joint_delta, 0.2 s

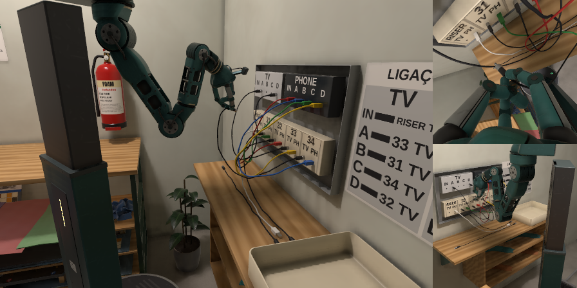R joints 50 24 142 35 -108 164, 393 -246 337, 33 -14 -93, -93 10 -35, 16, tips 0 29 106, 9 5 151, -8 4 151. Torso joints 796. Base. Camera -421 -826 493, 75 60 -30, 63 -78 1

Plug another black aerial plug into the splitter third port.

R434526488339573491485t500500500i488493493m512493492
